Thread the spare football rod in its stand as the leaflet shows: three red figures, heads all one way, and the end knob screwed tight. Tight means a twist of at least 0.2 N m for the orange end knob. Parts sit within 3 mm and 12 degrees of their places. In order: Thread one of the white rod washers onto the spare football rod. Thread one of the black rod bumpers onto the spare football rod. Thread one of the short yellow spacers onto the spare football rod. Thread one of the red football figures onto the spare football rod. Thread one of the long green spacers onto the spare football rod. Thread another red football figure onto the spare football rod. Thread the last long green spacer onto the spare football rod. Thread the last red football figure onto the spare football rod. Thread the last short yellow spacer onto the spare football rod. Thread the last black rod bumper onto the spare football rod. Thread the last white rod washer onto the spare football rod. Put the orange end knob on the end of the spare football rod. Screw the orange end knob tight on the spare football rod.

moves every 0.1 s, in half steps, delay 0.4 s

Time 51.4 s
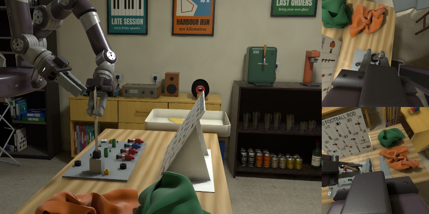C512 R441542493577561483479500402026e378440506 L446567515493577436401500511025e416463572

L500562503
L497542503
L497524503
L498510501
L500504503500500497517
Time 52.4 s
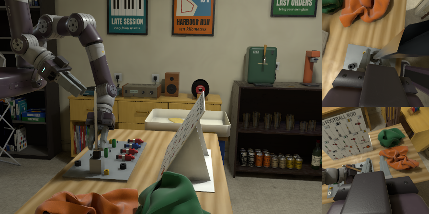C512 R441542493577561483479500402026e378440506 L446595515494577436401501511042e424488567

L500494518
L506492537500500500503
L529498552
L551506553500500500497
L572518528
L581526502
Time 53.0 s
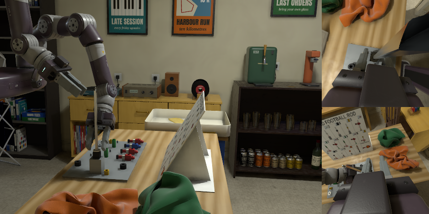C512 R441542493577561484479500402026e378440506 L447595516494577436401501511042e425487568

L564522492500500500500
L542514493
L520506496
L509500498
hold
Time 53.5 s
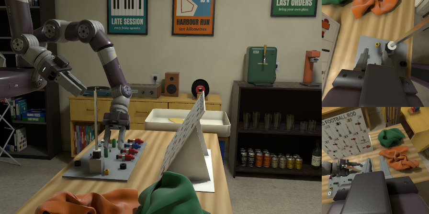C512 R441542493577561483479500402026e378440506 L462598525493577436401500511040e431495576

hold
hold
hold
L498518504
L500538506
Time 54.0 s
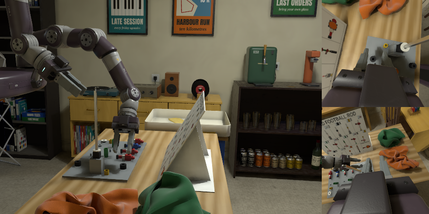C512 R441542493577561483479500402026e378440506 L468600524493577436401500511040e433501577

L501550504
L501552504
L500540503
L498524501
L498512501
L498504501
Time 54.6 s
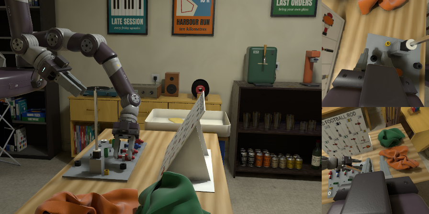C512 R441542493577561483479500402026e378440506 L468607524493577436401500511040e433508577

hold
hold
hold
L498498501500500500476
hold
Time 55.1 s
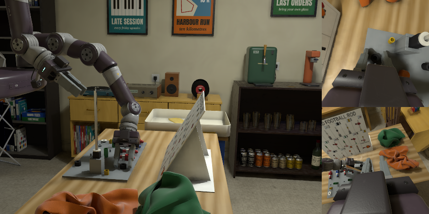C512 R441542493577561483479500402026e378440506 L468614524493577436401500511040e433515577

hold
hold
hold
L498498501500500500493
L498498501500500500504
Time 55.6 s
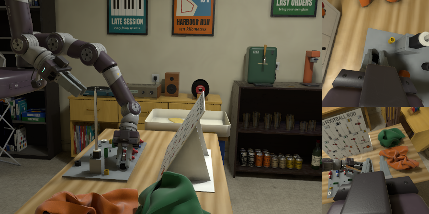C512 R441542493577561483479500402026e378440506 L469614524493577436401500511022e433515577

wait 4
L496482501
L496460501
L494432502
L490412504
L481400506
L471400506
L467398508
L467398508
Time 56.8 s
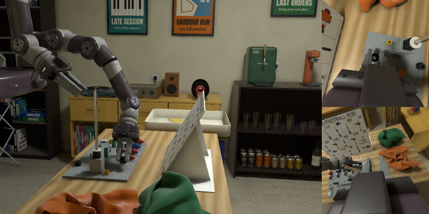C512 R441542493577561483479500402026e378440506 L468606524494577436401501510022e433507577

L468400509
L470400508
L468398506
L468400506
L467400508
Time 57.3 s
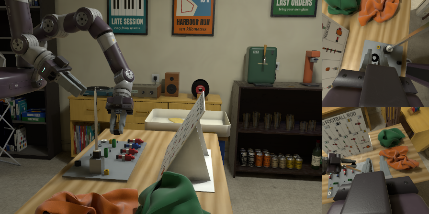C512 R441542493577561483479500402026e378440506 L462580526495577436400501510022e428479578

L468400506
L469408498
L470422484
L474446464
L479468452
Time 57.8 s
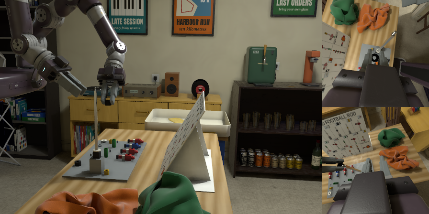C512 R441542493577561484479500402026e378440506 L454553528494577436400501510022e416456583

L486488454498500501500
L493498464
L496500480
L495498491
hold
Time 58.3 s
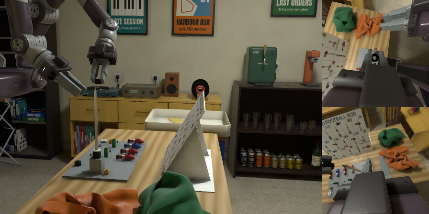C512 R441542493577561483479500402026e378440506 L447536521493577437401500511022e405446582

hold
hold
hold
L498502501
L497506500
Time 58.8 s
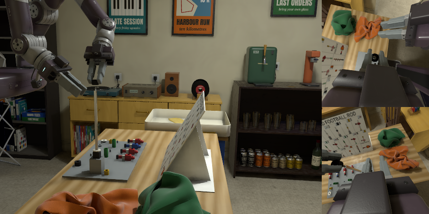C512 R441542493577561483479500402026e378440506 L447536515493577436401500510022e405447580

L496508498
L497508500
L497510500
L498510501
L498510501
L498510501
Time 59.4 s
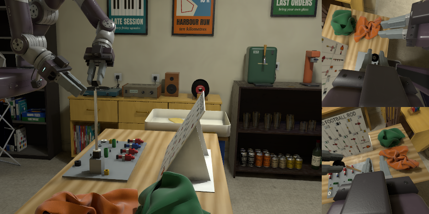C512 R441542493577561483479500402026e378440506 L446537515493577436401500510022e405448579

L497508503
L497508503
L498508501
L498506501
hold
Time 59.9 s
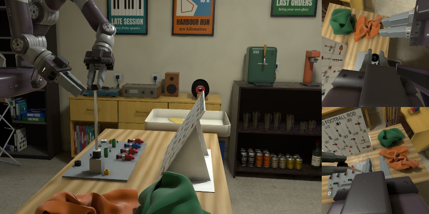C512 R441542493577561483479500402026e378440506 L446541515493577436401500510022e407449578

hold
hold
L498514501
L498534501
L498558501
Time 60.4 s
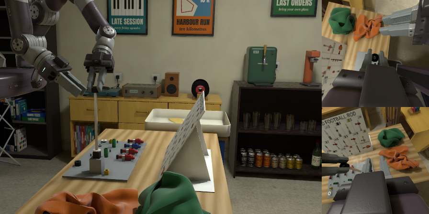C512 R441542493577561483479500402026e378440506 L446543515493577436401500510022e408450578

L498576501
L498586501
L500586503
L498588504
L497588503
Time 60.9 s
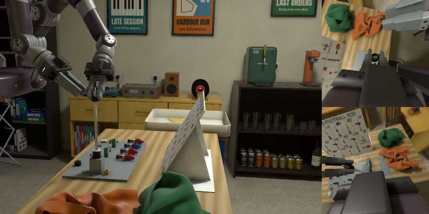C512 R441542493577561483479500402026e378440506 L446552515493577436401500511022e411454576

L498588501
L498586501
L498572504
L498558504
L498536501
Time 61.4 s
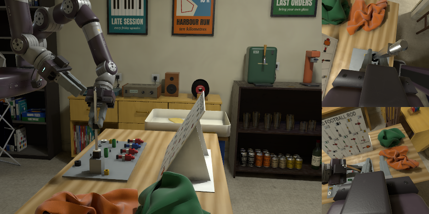C512 R441542493577561483479500402026e378440506 L446576515492577436401499511022e419471571

L498520501
L498508501
L498502501500500500518
hold
hold
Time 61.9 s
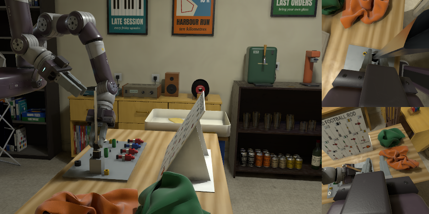C512 R441542493577561483479500402026e378440506 L446592515493577436401500511022e424486568

hold
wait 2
L499496520
L506496540499500498522
L526494554
L547498557
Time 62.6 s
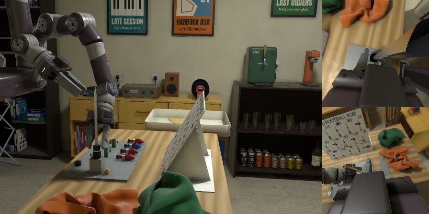C512 R441542493577561483479500402026e378440506 L446593515493577436401500511040e424487568

L571506533501502502500
L582514497
L560518459502502499500
L528518431
L503518418
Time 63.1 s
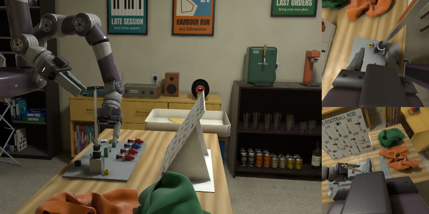C512 R440542493577561484479500402026e378440506 L454593526493576436401500511062e428487575

L490516418
L489510438
L493506458
L495504476
L497500487
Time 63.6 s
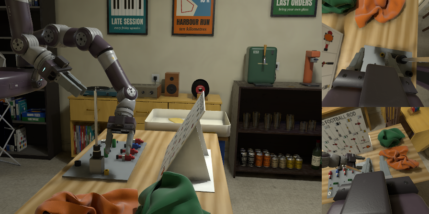C512 R441542493577561483479500402026e378440506 L465599512492577437401500513062e430500571

hold
hold
hold
L497518500
L497536497
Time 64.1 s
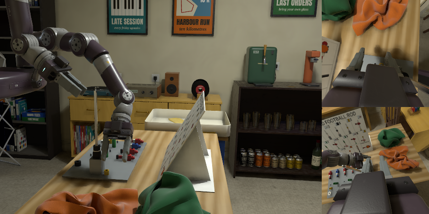C512 R441542493577561483479500402026e378440506 L464600503492577437401500512062e427506565

L496548498
L498550501
L497540503
L498524501
L498512501
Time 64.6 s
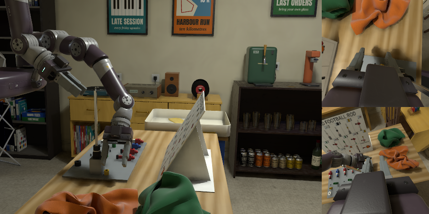C512 R441542493577561483479500402026e378440506 L464605502492577436401500512062e427510565

hold
hold
hold
L501500510
L500500518
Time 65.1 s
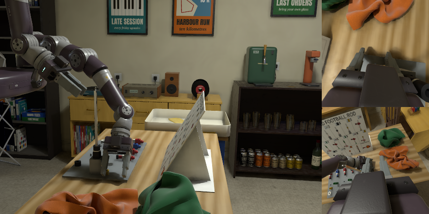C512 R441542493577561483479500402026e378440506 L464614502492577436401500512062e426520565

L501498523
L503496524
L502498530
L502498536
L501498538
L503498537
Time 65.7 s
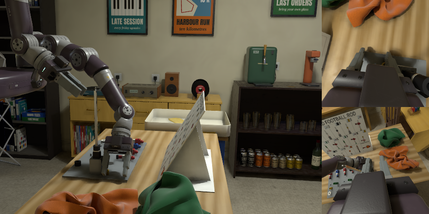C512 R441542493577561484479500402026e378440506 L464614505492577436401500512062e427520567

L503498537
L503494537
L501480528
L496462520500500500471
L480450520500498500500
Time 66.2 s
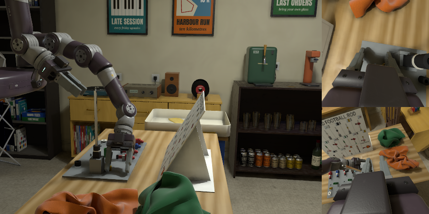C512 R441542493577561484479500402026e378440506 L465614514493577436401500512062e430516571

L464446526
L463458527
L471474522500500503500
L481486514
L490494506500500500500
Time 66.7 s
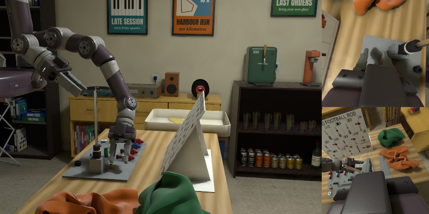C512 R441542493577561483479500402026e378440506 L464607521493577436401501511032e431506575

L494498502
hold
hold
hold
L497502500500506500500
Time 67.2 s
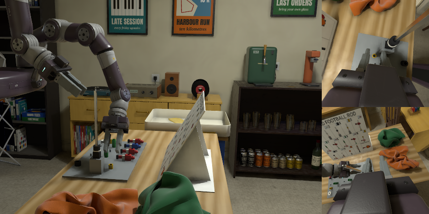C512 R441542493577561483479500402026e378440506 L458601526494576436401500510033e431496576

L496506498500514500500
L495514497500524500500
L495520494500532500500
L493522495500534500500
L492522497500532500500
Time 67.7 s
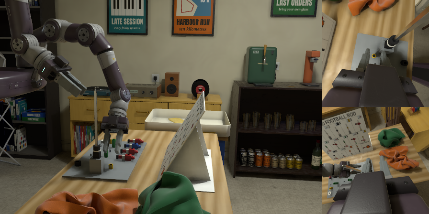C512 R441542493577561483479500402026e378440506 L457601526491577436401500514033e431496576

L493530498500522500500
L496536498500512500500
L499530498
L498520501
L500512503
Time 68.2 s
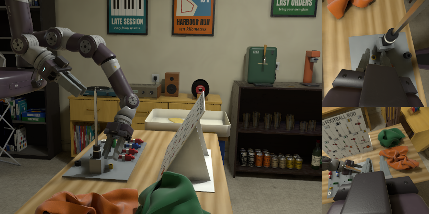C512 R441542493577561483479500402026e378440506 L456607524473577441409500541033e432507575

hold
L500500500
hold
hold
L497498503499500498477
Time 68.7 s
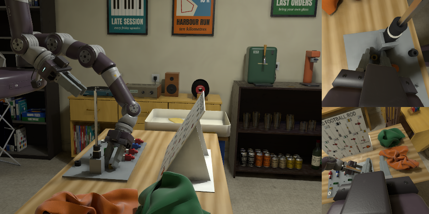C512 R441542493577561483479500402026e378440506 L456614524471576442410499544033e432517575

hold
L498498501500500500500
hold
hold
hold
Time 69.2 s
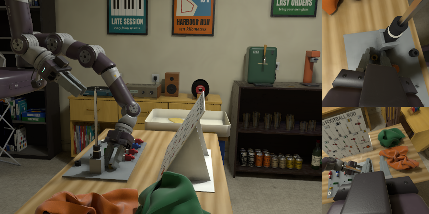C512 R441542493577561483479500402026e378440506 L456614524472576442410500544018e431517575

L498478501
L498452501
L495424504500498500500
L491402505500496500500
L490388506501490502500
L485386507500486503500
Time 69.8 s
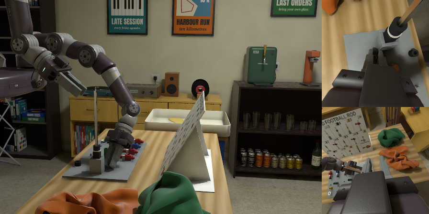C512 R441542493577561483479500402026e378440506 L456613524472576442410500544016e432515575

L484386509500486503500
L484388509500486503500
L484388509500486500500
L484388509500486500500
L484386509500486503500
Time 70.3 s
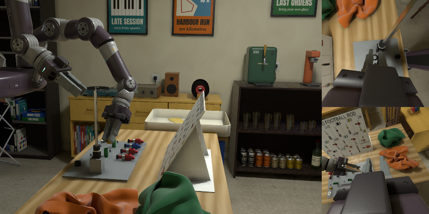C512 R441542493577561484479500402026e378440506 L455587525477577440407501536016e430488576

L484388509500486503500
L484394503500482503500
L485406492500482500500
L485430471500490500500
L485456452
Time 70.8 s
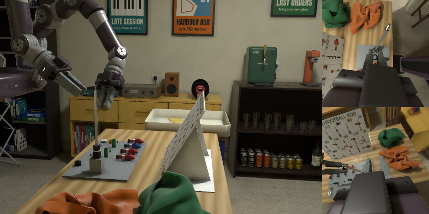C512 R441542493577561484479500402026e378440506 L451558527486577437402501522016e418460581

L489480451
L492496460
L495500476
L496498490
hold
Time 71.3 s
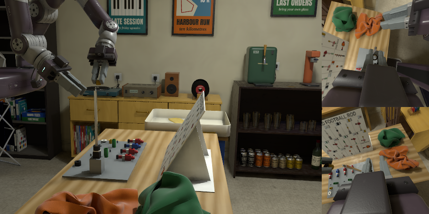C512 R440542493577561483479500402026e378440506 L447536522493577436401500511016e405447583

hold
hold
hold
L498502501
L497506500
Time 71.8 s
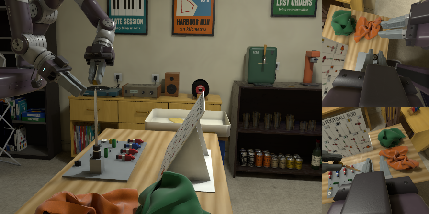C512 R441542493577561483479500402026e378440506 L447536515493577436401500511016e405447580

L497508500
L497510503
L497510503
L498510501
L498510501
L498510501
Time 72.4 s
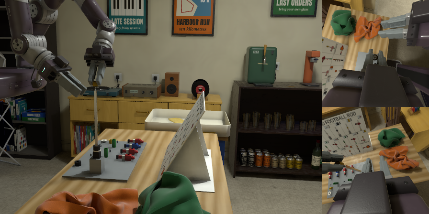C512 R441542493577561483479500402026e378440506 L447538515493577436401500511016e406448579

L498508501
L497508503
L497508503
hold
hold
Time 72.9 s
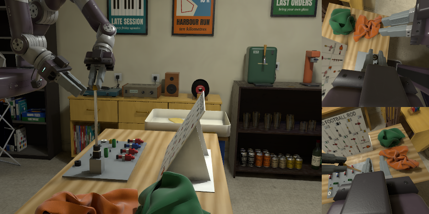C512 R441542493577561483479500402026e378440506 L447541515493577436401500511016e407450578

hold
L498518501
L498540501
L498566501
L500584503
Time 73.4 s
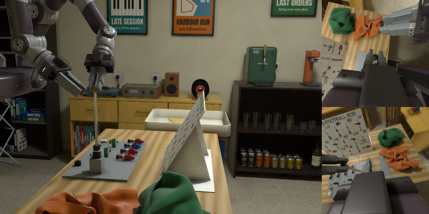C512 R441542493577561483479500402026e378440506 L447543515493577436401500511016e407451578

L500594503
L498596501
L498598501
L497596503
L498584504
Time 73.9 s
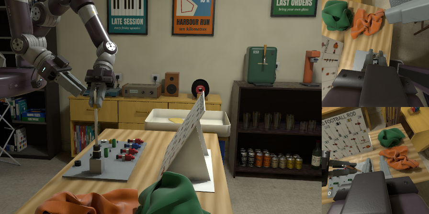C512 R441542493577561483479500402026e378440506 L447559515492577436401500511016e413459575

L500568503
L498546501
L497524503
L498510501
L498504501500498500517
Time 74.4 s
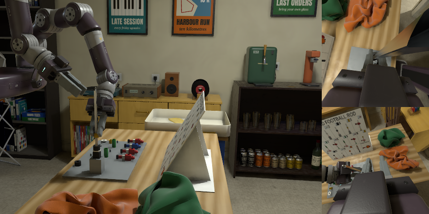C512 R441542493577561483479500402026e378440506 L446584515492577436401499512016e421478570

hold
hold
hold
hold
hold
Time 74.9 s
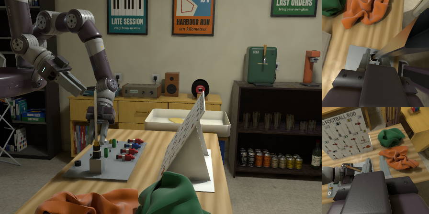C512 R441542493577561483479500402026e378440506 L446590515493577436401500510033e423484569

L501496520
L504494541
L511494559500498500500
L520498562499494498500
L518502545500482500500
L515502524500468500500
L513504512500464500500
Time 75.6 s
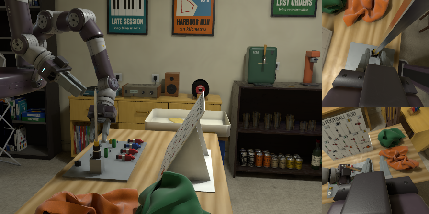C512 R441542493577561484479500402026e378440506 L448589521494577436401500510033e424483572

L513506512500464500500
L517506514500464500500
L520506514500462500500
L519508516500462500500
L519508516502464499500
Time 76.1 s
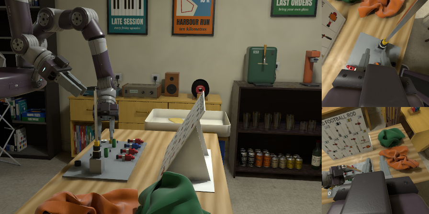C512 R441542493577561483479500402026e378440506 L452590530508576436401500487033e425481578

L519508516502464499500
L522508516500464500500
L520508517500464500500
L519508518502464499500
L517508517502464499500
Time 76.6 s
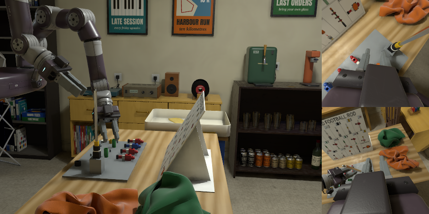C512 R441542493577561483479500402026e378440506 L458592534530576443411500454033e422482576

L519508516500464500500
L519508518500462500500
L519508518500462500500
L517508517500464500500
L517508517502464499500
